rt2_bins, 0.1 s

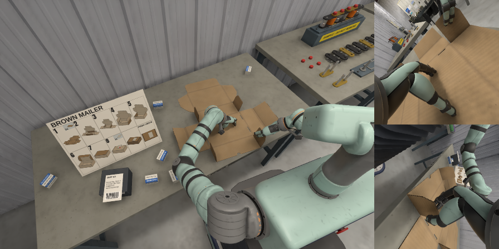R 371 -157 67, 42 -2 -91, 3 100 0, 25, tips 13 20 104, 18 58 105, 4 59 105. L 491 -37 12, 1 -2 -100, -14 99 -2, 81, tips 13 12 103, 18 -89 104, 4 -89 104. Base. Camera 26 354 896, 53 -18 -83, -35 -94 -2

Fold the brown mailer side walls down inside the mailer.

0 128 128 128 128 128 128 174 128 128 128 128 128 128 128 128 128 128 128 128 128 128 128 0 128 128 128 128 128 128 128 128 128 128 128 128
